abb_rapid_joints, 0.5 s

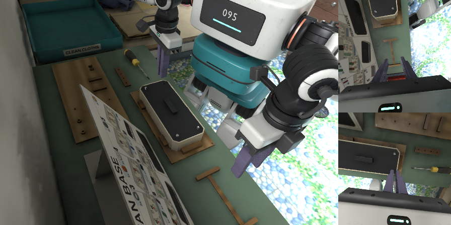R joints 92 38 -78 135 -79 99 -63, 286 -124 93, -1 -1 -100, -33 -94 1, 8. L joints 107 56 -90 103 102 -102 -61, 443 281 154, 0 0 -100, -94 33 0, 45. Torso joints 276. Base. Camera 765 289 583, -54 -40 -74, -67 74 9
T_ROB_R: MoveAbsJ [91.9,38.5,-78.2,134.7,-79.2,98.6,-63.4], vmax, fine, tool0;
T_ROB_R: g_MoveTo 8.1;
T_ROB_L: MoveAbsJ [106.9,55.7,-89.9,102.7,102.4,-101.6,-61.0], vmax, fine, tool0;
T_ROB_L: g_MoveTo 45.3;
Set_torso [276.3];
Set_base [0.0,0.0,0.0];

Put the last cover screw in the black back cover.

T_ROB_R: MoveAbsJ [89.7,35.5,-80.4,134.8,-83.0,96.9,-61.0], vmax, fine, tool0;
T_ROB_R: g_MoveTo 0.1;
T_ROB_L: MoveAbsJ [106.9,55.8,-89.9,102.7,102.4,-101.6,-61.1], vmax, fine, tool0;
